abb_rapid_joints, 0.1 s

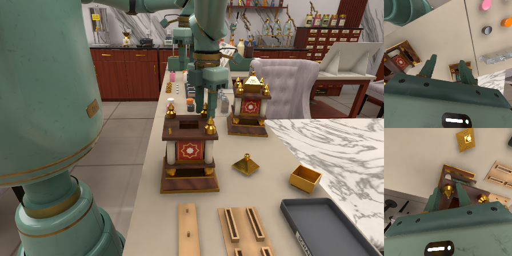R joints 96 -9 -116 78 -102 77 32, 400 90 173, 1 0 -100, 51 -86 1, 39. L joints 71 72 -72 122 119 -111 50, 364 332 250, 0 0 -100, 57 82 0, 54. Torso joints 461. Base. Camera 325 -437 386, 7 89 -44, 100 -7 2
T_ROB_R: MoveAbsJ [96.0,-8.9,-115.9,77.8,-102.5,76.9,31.7], vmax, fine, tool0;
T_ROB_R: g_MoveTo 38.9;
T_ROB_L: MoveAbsJ [70.7,72.2,-71.7,122.1,119.4,-111.2,50.0], vmax, fine, tool0;
T_ROB_L: g_MoveTo 53.6;
Set_torso [461.4];
Set_base [0.0,0.0,0.0];

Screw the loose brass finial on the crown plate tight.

T_ROB_R: MoveAbsJ [96.0,-8.9,-115.9,77.6,-102.4,76.9,31.6], vmax, fine, tool0;
T_ROB_R: g_MoveTo 30.9;
Set_base [0.0,0.2,0.0];
